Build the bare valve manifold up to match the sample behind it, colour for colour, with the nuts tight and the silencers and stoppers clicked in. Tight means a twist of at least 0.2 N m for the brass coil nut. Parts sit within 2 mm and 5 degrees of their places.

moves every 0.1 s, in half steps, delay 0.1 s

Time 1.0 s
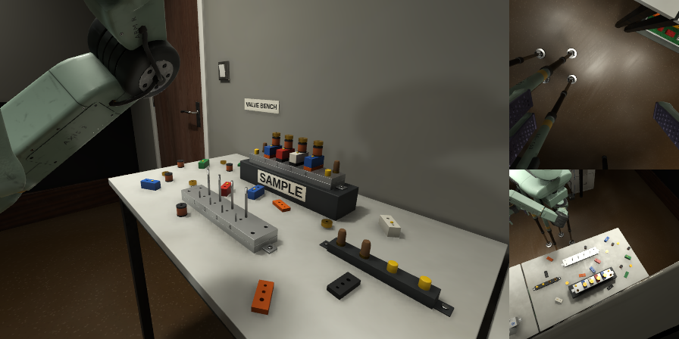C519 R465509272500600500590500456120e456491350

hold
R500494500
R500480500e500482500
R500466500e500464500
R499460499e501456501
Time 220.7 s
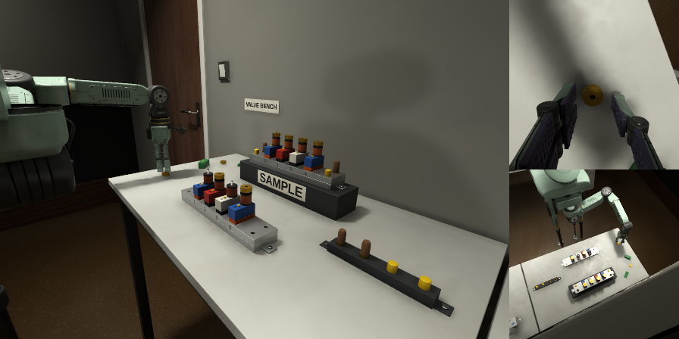C519 R418573473500600500482500598040e348507415

R501532498
R502520501
R500510500
R500504500
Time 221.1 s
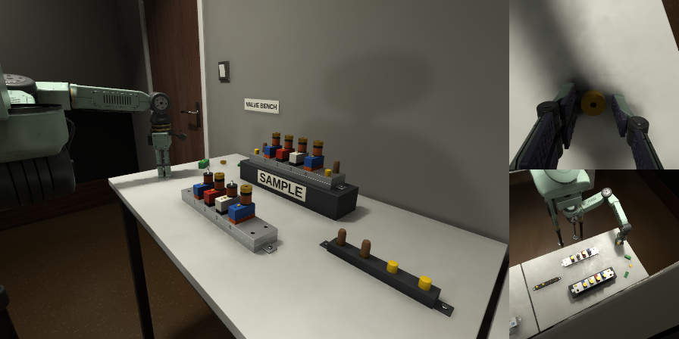C519 R419578472500600500482500598040e348510416

hold
R500500500500500500473
hold
hold
hold
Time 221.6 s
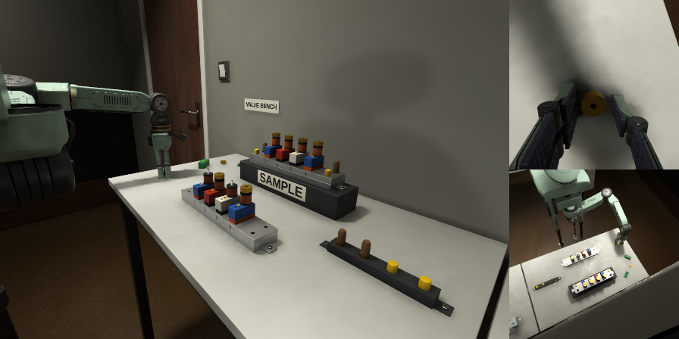C519 R419578472500600500482500598032e348510416

hold
hold
hold
hold
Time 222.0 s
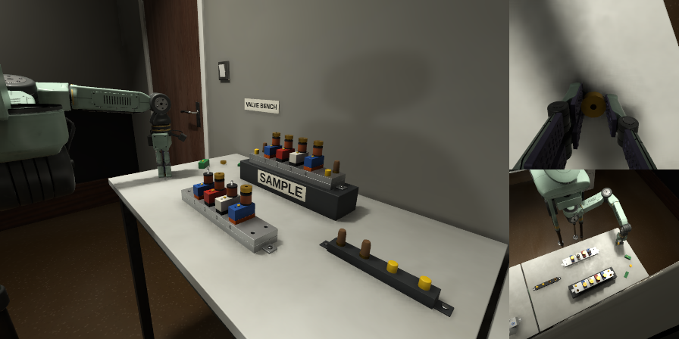C519 R419578472500600500482500598024e348510416

hold
hold
R507478495500498500500
R516456484500492500500
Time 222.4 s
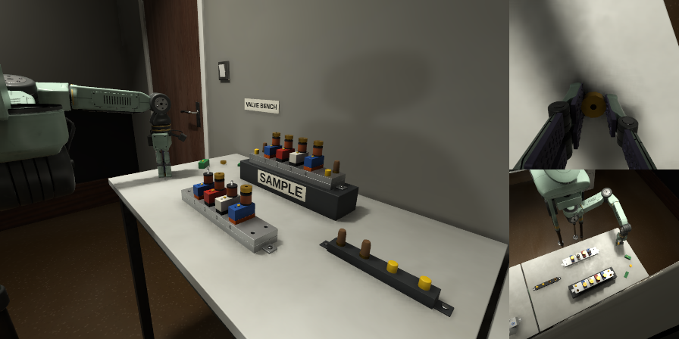C519 R419578472500600500482500598024e348509416

R533442460500482500500e506488499
R548438439500474500500e508486499
R566436417499464502500e515488507
R578434403497458500500e526476509
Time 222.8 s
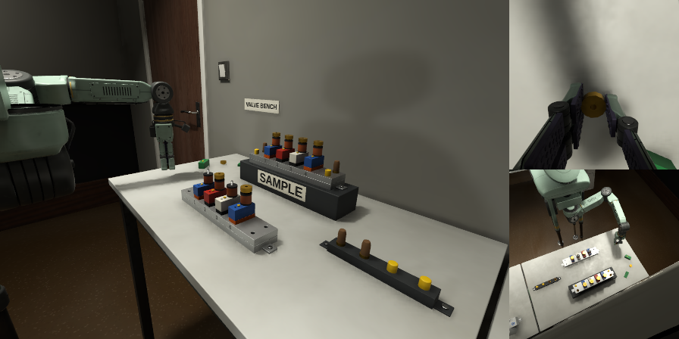C519 R427565463500600501468499595024e350505416

R584440396497454500500e534482518
R583446397498454499500e543484523
R587448395498452499500e554486529
R588450391497452500500e567486535
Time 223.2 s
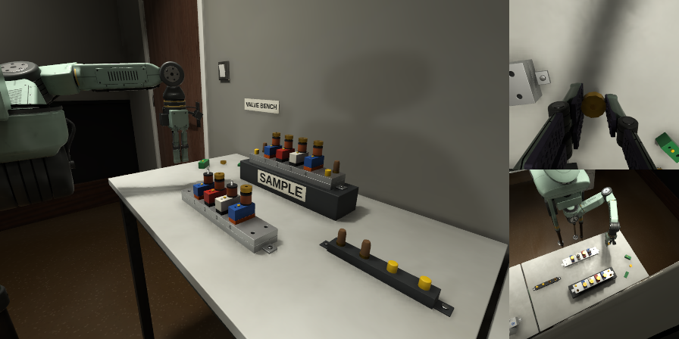C519 R444553442500600500439499579024e359501420

R588460391497452500500e580480532
R588468391498452499500e587484533
R575486406498458499500e581494531
R556502432498470499500e567512529
